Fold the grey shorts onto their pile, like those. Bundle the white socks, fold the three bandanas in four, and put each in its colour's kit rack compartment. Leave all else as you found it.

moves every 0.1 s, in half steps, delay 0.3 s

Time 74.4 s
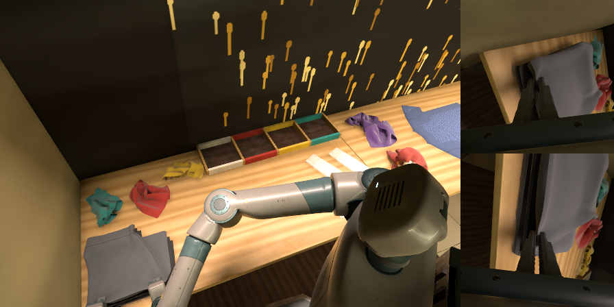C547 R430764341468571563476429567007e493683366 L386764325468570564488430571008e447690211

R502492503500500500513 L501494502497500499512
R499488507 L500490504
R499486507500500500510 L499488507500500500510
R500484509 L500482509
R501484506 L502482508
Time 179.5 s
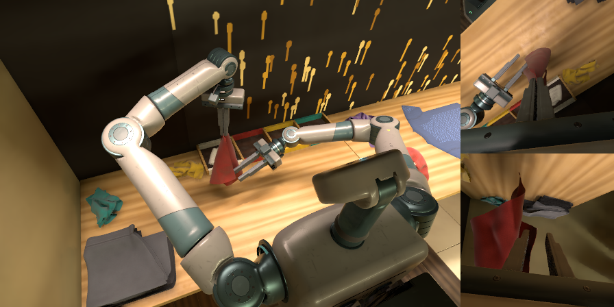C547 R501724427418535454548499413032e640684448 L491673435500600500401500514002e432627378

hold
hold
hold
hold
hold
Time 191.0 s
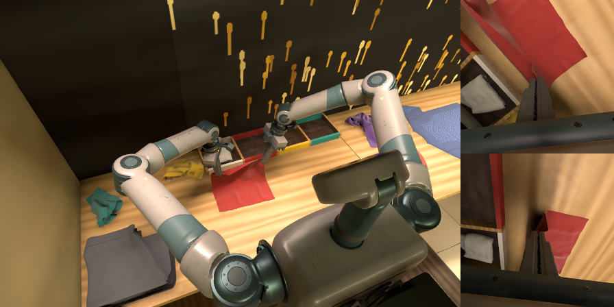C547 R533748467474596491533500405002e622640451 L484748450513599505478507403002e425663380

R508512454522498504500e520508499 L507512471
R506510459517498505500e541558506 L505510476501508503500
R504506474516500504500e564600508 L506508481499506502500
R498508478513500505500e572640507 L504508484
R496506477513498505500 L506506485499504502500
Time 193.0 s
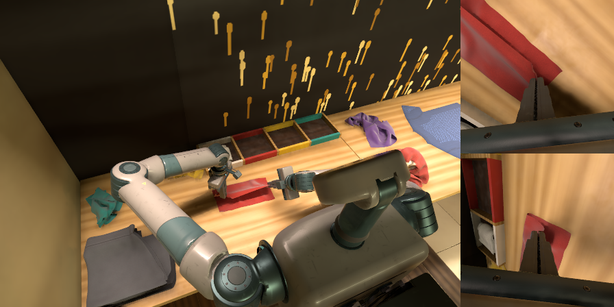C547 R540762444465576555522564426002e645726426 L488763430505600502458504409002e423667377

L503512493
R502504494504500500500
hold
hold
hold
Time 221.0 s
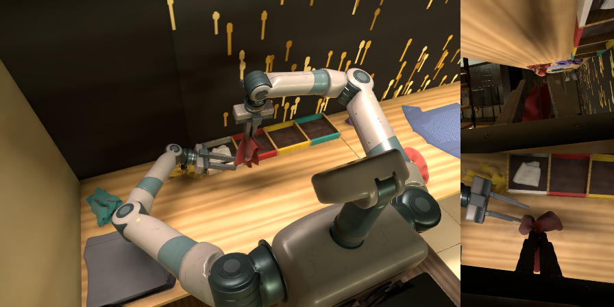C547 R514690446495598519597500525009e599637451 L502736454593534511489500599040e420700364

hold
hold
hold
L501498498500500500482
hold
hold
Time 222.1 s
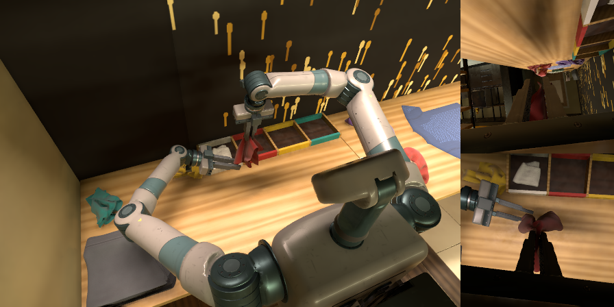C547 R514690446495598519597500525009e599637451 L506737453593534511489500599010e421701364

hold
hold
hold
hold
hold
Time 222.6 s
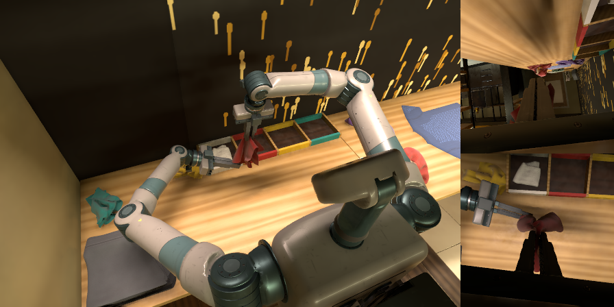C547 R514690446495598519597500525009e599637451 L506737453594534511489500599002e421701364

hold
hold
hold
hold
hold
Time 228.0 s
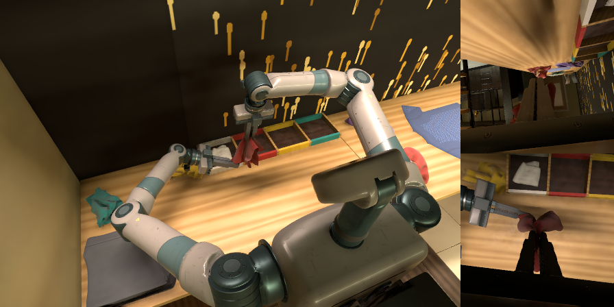C547 R514690446495598519597500525009e599638451 L504735453592538511488500599002e419698363

R514514501 L446428474493492540500
R516514502 L450424474494492543500
R517516500 L455420473492494542500
R517516500 L458414470492498542500
R515518500 L462412465492500542500
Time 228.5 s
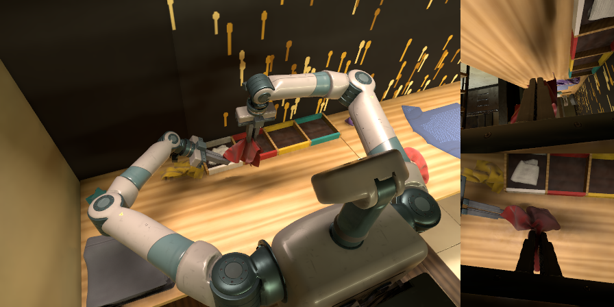C547 R516693446495598519597500525009e602640451 L492723447578561514482500598002e408674358

R515518500 L467408463492500542500e506388502
R514518501 L472404463492500542500
R514518501 L477404465491500539500
R512516503 L483408467491500538500
R510514502 L487422473492500531500
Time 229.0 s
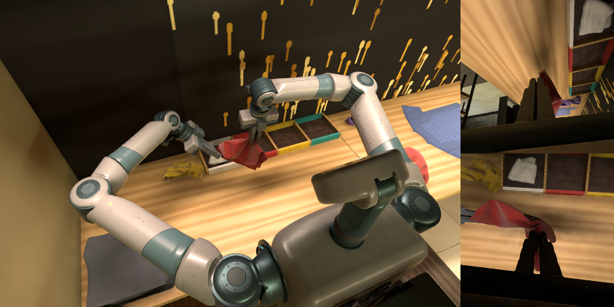C547 R519696447495598519597500525009e604642452 L484709442560579513480500598002e407657357

R507510503 L492440477495500524500
L495462485
R503502499
hold
L501496498499502502500
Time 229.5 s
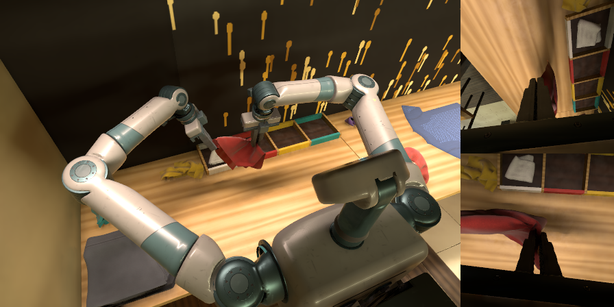C547 R521699448495598519597500525009e606644452 L480692437540591509479500598002e410639358

hold
hold
hold
hold
hold
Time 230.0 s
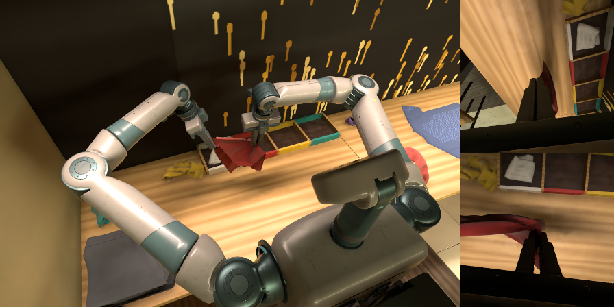C547 R521700448495598519597500525009e606644453 L480690436537593508480500598002e411637358

hold
hold
hold
R503498499500500500516
hold
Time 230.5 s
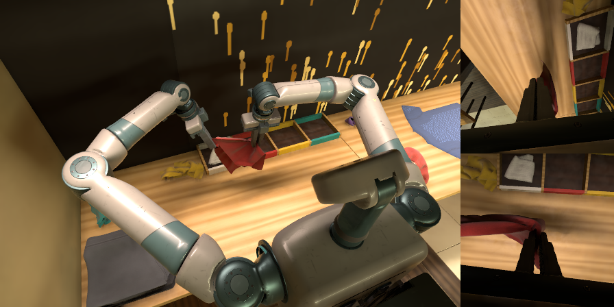C547 R521700448495598519597500525009e606644453 L480690436537593508480500598002e411637358

hold
hold
R501498496500500500515
hold
hold
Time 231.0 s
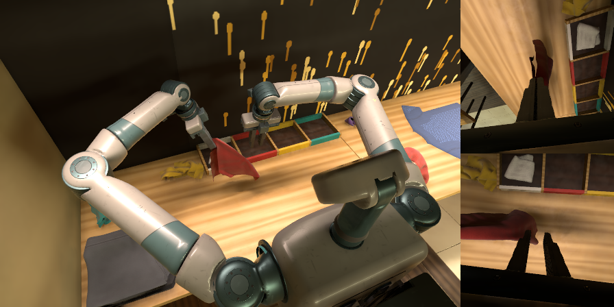C547 R521700448495598519597500525025e606644453 L480690436537593508480500598002e411637358

R503498499
R506498500499500502500
R514498501496504505500 L504494500499498502500
R525498502494510509500 L505488498499498504500
R537498504490516513500 L508482497497500507500
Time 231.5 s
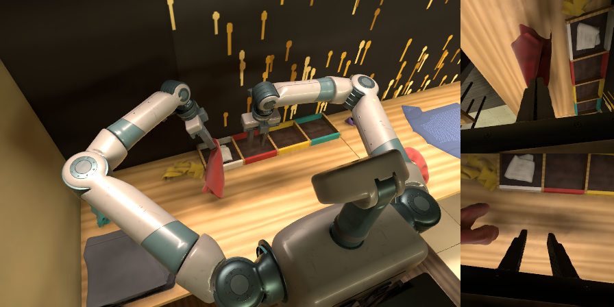C547 R521700448495598519597500525040e606644452 L480690436537593508480500598002e411637358

R549498507486520518500 L508478497498500510500
R557498508482522523500 L509474495497500512500
R562496507481526527500 L510472496497500512500
R562498506481526527500 L510472496497500512500
R558496506481528527500 L509474495497500514500
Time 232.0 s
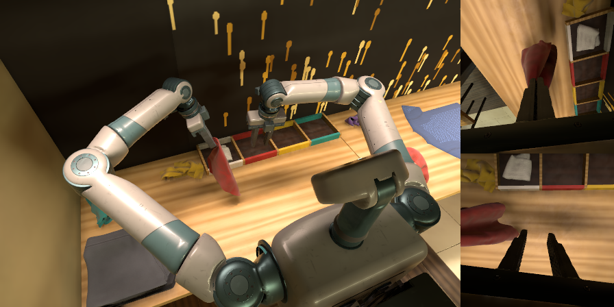C547 R525700448490598515598507518040e614647453 L480688436534594507480500598002e413634360

R551498503479528526500 L507476492497500514500e526466517
R545498501479528526500 L507478492497500514500
R537498500479528526500e590530476 L507478494497500514500
R530500499479528526500 L509480495497500512500
R520498497477526525500 L506484496497500512500
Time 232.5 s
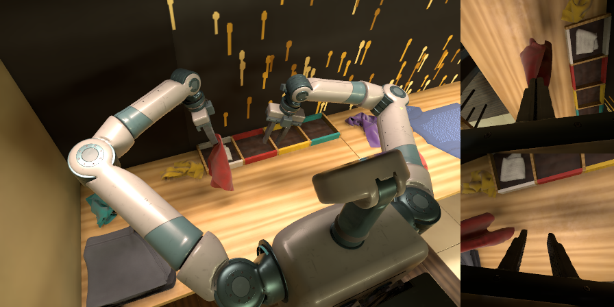C547 R536700450475597505597526499040e636654451 L482683435526597505480500598002e417629362

R512500496472524521500 L506486496498502510500
R504500495469522518500 L505488498499502508500
R502504494466520514500 L503488497500502506500
R500504494464518514500 L501490496500502506500
R500508494462518513500 L501490496500504506500
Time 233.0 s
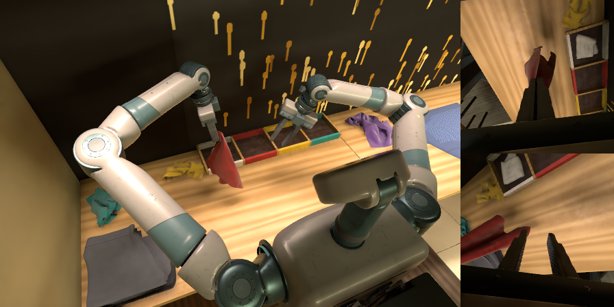C547 R542700450459591497589540476040e652660446 L483680434518598503480501598002e421623364

R499508493462518515500 L504490495500504506500
R499512493462518515500 L505490498500504506500
R499512493462518515500 L505492498500502506500
R499514493462518513500 L503492497500502506500
R499518493462518513500 L504490495500502506500
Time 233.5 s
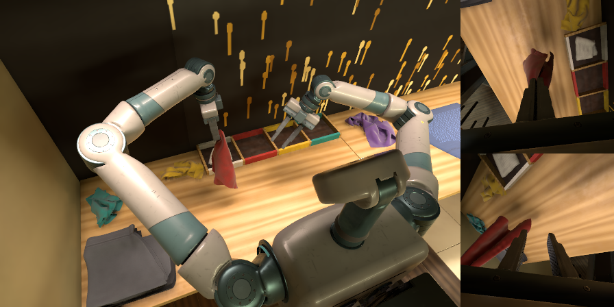C547 R542701449449584482580539455040e657666444 L484678434513599502482500598002e423621366

R496520494464518514500 L502490494500504506500
R496522494464518514500 L504490495
R497524492464518514500 L503492497498504506500
R495524491462518513500 L503492497498502506500
R495526491462518513500 L501494496498502506500
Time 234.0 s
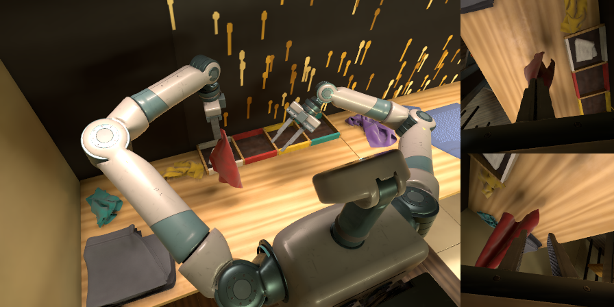C547 R542704448438572469570532437040e662673441 L485676434509600502483500599002e426618367

R492526493462518513500 L501494496500502506500
R492528493462518515500 L501494496500504506500
R490528494462518515500 L501494496500504506500
R488530493464518514500 L501496496500504506500
R488528493467516513500
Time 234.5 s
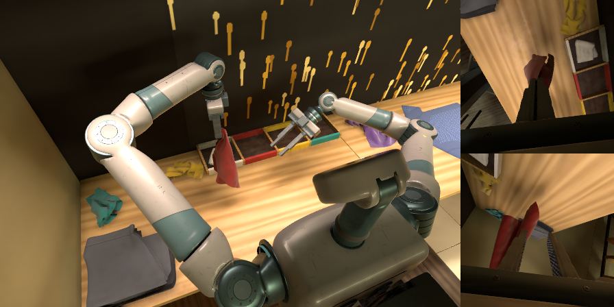C547 R541710447427555460558519421040e666683436 L485675434505600500486501599002e428616369

R488526493472514510500 L499498497500502504500
R490520492477512510500
R492514493483510506500
L499498497499500502500
hold
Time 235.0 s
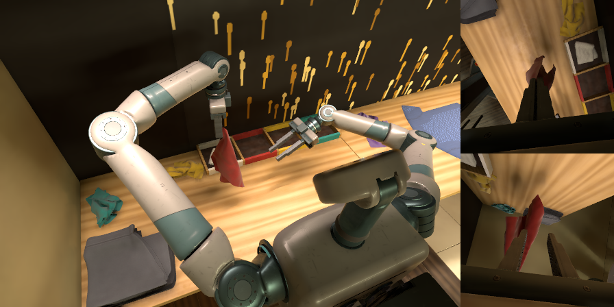C547 R539715447419540457549505413040e668691433 L486675434502600500488500599002e430616370

hold
hold
R499498497
L500498496
R497498497 L498498495
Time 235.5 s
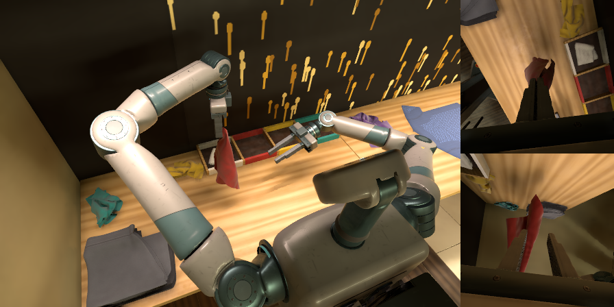C547 R538717446416535458545499411040e668694432 L486675434500600499488501599002e431615370

R495498496 L496498494
hold
hold
hold
hold
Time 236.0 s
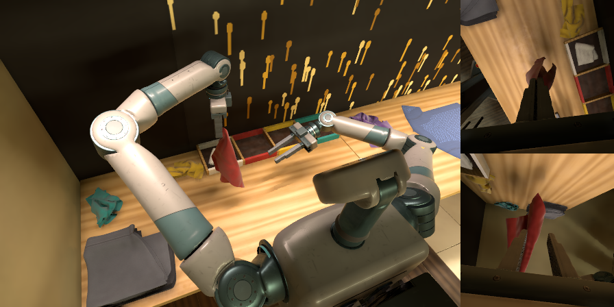C547 R538717446416535458545499410040e668694432 L486675434500600499488501599002e430615370

hold
hold
hold
hold
hold
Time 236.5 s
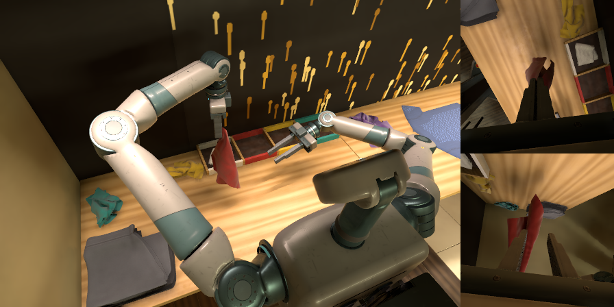C547 R538717446416535458545499410040e668694432 L485675434500600499488501599002e430615370

hold
hold
hold
hold
hold
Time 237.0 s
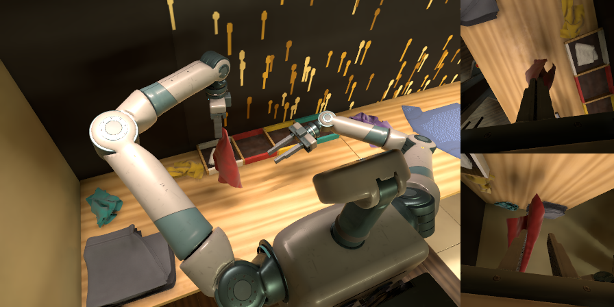C547 R538717446416535458545499411040e668694432 L485675434500600499488501599002e430615370

hold
hold
hold
hold
hold
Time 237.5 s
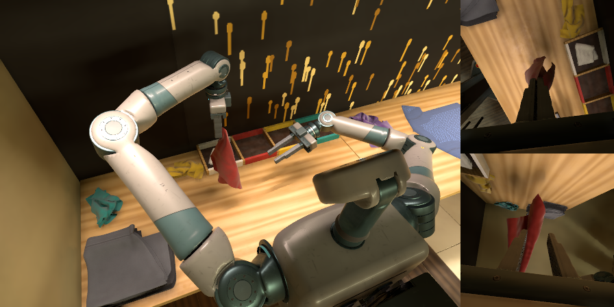C547 R538717446416535458545499411040e668694432 L485675434500600499488501599002e430615370

hold
hold
hold
hold
hold
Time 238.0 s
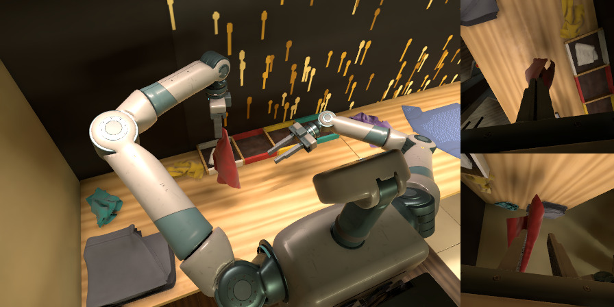C547 R538717446416535458545499411040e668694432 L485675434500600499488501599002e430615370

hold
hold
hold
hold
hold
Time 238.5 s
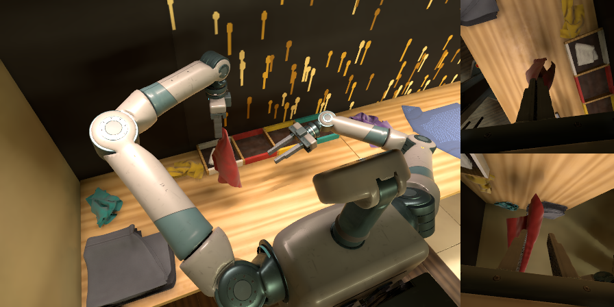C547 R538717446416535458545499411040e668694432 L485675434500600499488501599002e430615370

hold
hold
hold
hold
hold
hold
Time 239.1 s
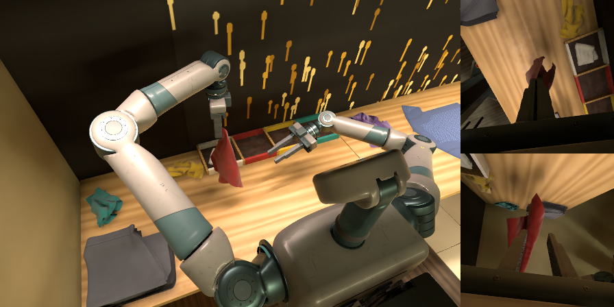C547 R538717446416535458545499410040e668694432 L485675434500600499488501599002e430615370

hold
hold
hold
hold
hold
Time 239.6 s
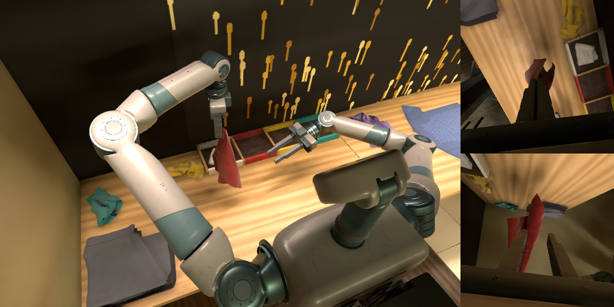C547 R538717446416535458545499410040e668694432 L485675434500600499488501599002e430615370

hold
hold
hold
hold
hold
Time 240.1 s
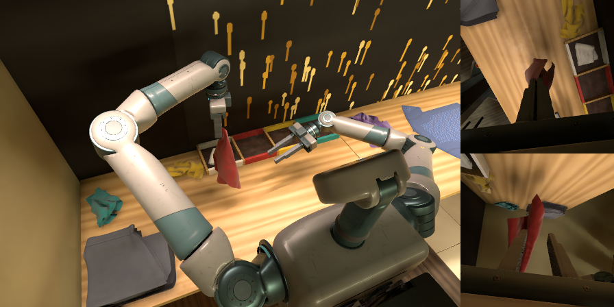C547 R538717446416535458545499411040e668694432 L485675434500600499488501599002e430615370

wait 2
L499498497500502500500
L499498497500508500500
L501498498500514500500
L501498496500524500500
L503500497500532500500
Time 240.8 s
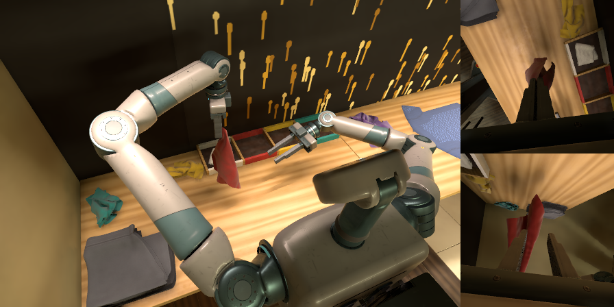C547 R538717446416535458545499411040e668694432 L485675434500600499488501599002e430615370

L505500498500540500500
L505500498500546500500
L505498498500548500500
L505498498501550498500e501510507
Re496496505 L505496498503550499500
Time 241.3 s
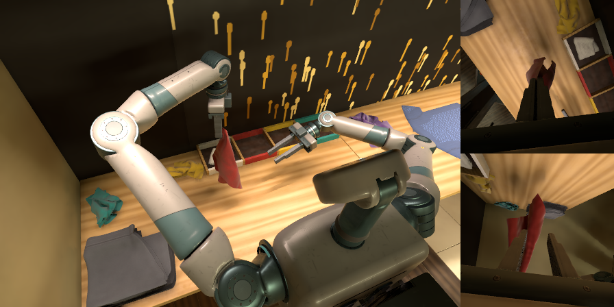C547 R538717446416535458545499410040e668694432 L486675434500600499504501600002e430617371

L505498498503552499500
L504498500502552501500
L506498500500550500500
L506498500500550500500
L507498499500550500500
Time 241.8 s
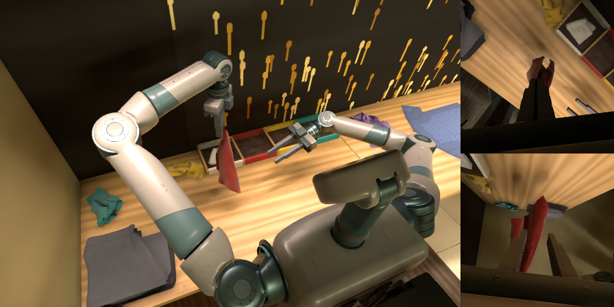C547 R538718446416535458545499411040e668693432 L487675434500600500537500593002e430618372

L505498498500550500500
L505498498500552500500
L505498498500550500500
L503500499500550500500
L503500499500550500500
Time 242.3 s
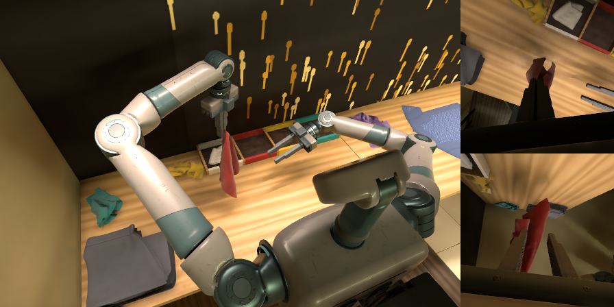C547 R538717446416535458545499410040e668693432 L489675435500600500566500575002e431621374

L503500499500552500500e504510510
L504500500500552500500
L505498498500552500500
L505498498500550500500
L504498500500550500500
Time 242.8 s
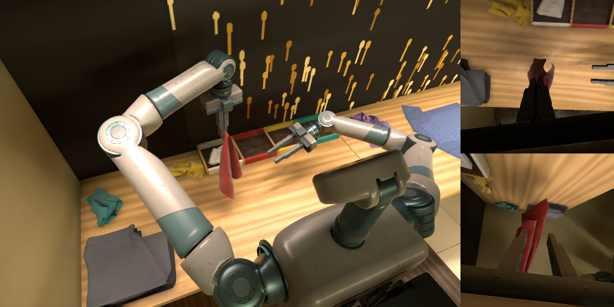C547 R538717446416535458545499410040e668693432 L490675435500600500588500548002e431624376

L504498500502550501500
L504498500502550501500
L505498498500550500500
L505498498500550500500
L505498498500552500500e505508509
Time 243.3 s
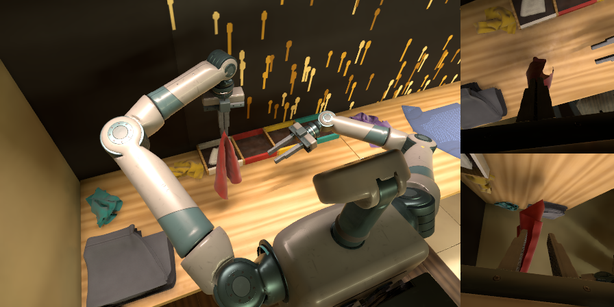C547 R538717446416535458545499410040e668693432 L491675436500600500599500511002e432626377

L504498500500552500500e506494502
L504498500500552500500e509482499
L504498500500550500500
L505498498500550500500
L505498498501550498500
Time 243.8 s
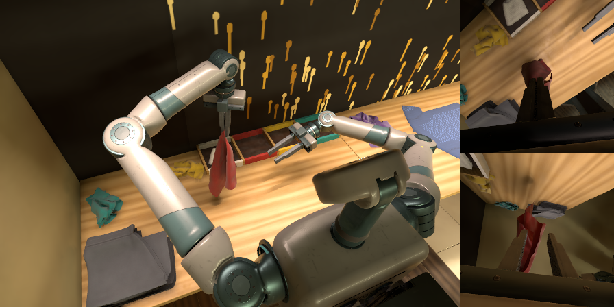C547 R538717446416535458545499411040e668693432 L492675436500600500598500480002e432627379

L504498500501550498500
L503498499500550500500
L503498497502550501500e505508509
L505496498502550501500e507492503
L505498498502550501500e507482499
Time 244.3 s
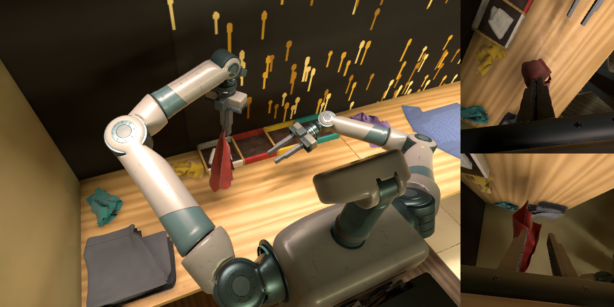C547 R538717446416535458545499410040e668693432 L493675437500600500585500448002e433626379

L504498500500552500500
L504500500500552500500
R499498497 L504498500500550500500
L504498500500548500500e504508506
L503498499500544500500
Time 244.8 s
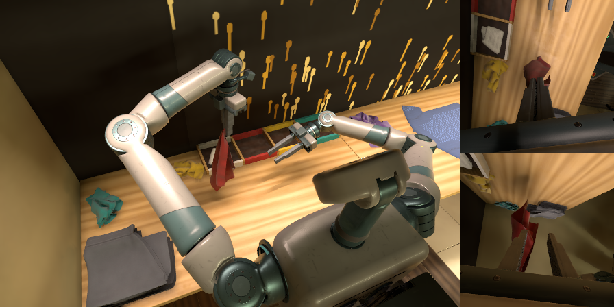C547 R538717446416535458545500411040e668693432 L494675437500600500563500422002e434625379

L503498499500536500500
L501498496500528500500
hold
hold
L499498497
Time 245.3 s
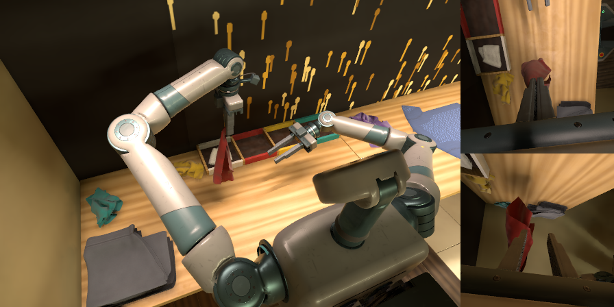C547 R538717446416535458545499411040e668693432 L495675438500600500535500406002e435626380

hold
hold
hold
hold
hold
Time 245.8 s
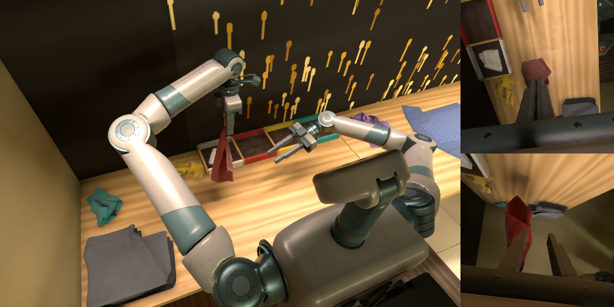C547 R538717446416535458545499410040e668693432 L496675438500600500528500404002e435626381

hold
hold
hold
hold
hold
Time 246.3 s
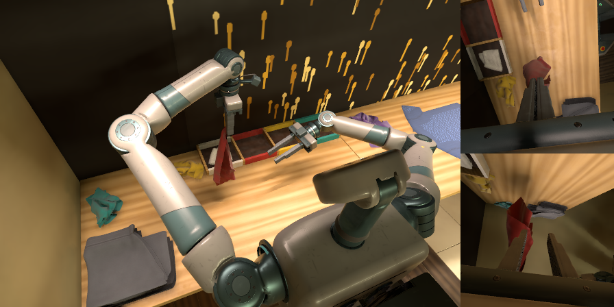C547 R538717446416535458545499410040e668693432 L496675438500600500528500404002e435626381

hold
hold
hold
hold
hold
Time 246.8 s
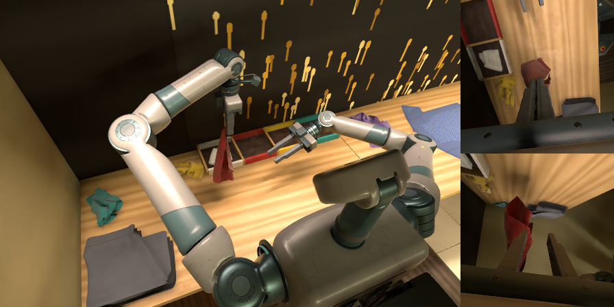C547 R538717446416535458545499411040e668693432 L496675438500600500528500404002e435626381

hold
hold
hold
hold
hold
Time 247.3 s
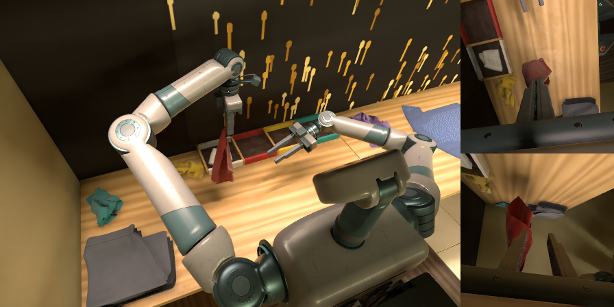C547 R538717446416535458545499411040e668693432 L496675438500600500528500404002e435626381

hold
hold
hold
hold
hold
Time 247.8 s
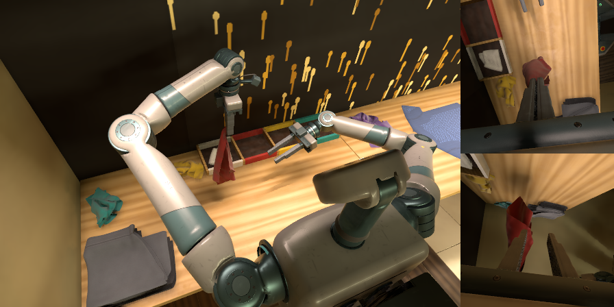C547 R538717446416535458545499411040e668693432 L496675438500600500528500404002e435626381

hold
hold
hold
hold
hold
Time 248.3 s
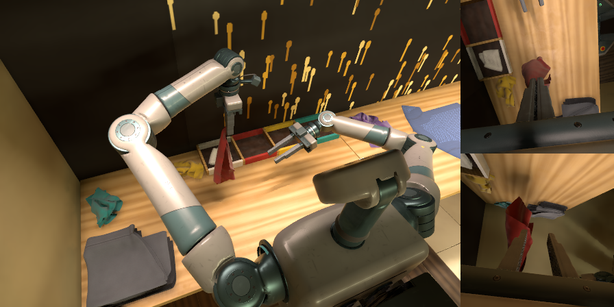C547 R538717446416535458545499411040e668693432 L496675438500600500528500404002e435626381

hold
hold
hold
hold
hold
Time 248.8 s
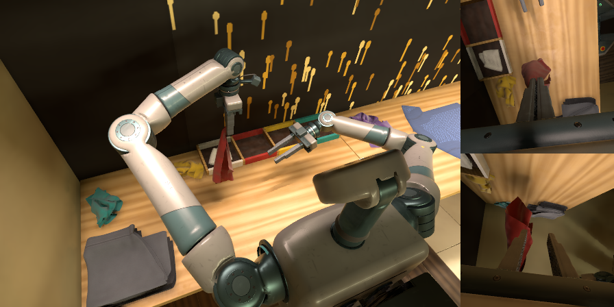C547 R538717446416535458545499411040e668693432 L496675438500600500528500404002e435626381

hold
hold
hold
hold
hold
